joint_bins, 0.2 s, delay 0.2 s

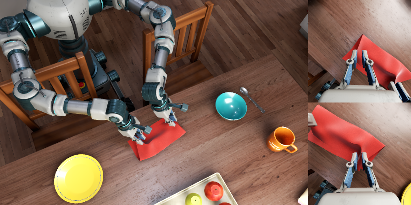R joints 111 13 -93 64 -93 66 -162, 723 0 797, 35 24 -90, 57 -82 0, 12. L joints 120 16 -109 65 82 -80 87, 731 155 810, 34 27 -90, 61 -79 0, 13. Torso joints 148. Camera 1042 -183 1856, -36 27 -89, 55 84 3

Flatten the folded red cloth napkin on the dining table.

128 128 128 128 128 128 128 85 128 128 128 128 128 128 128 108 128
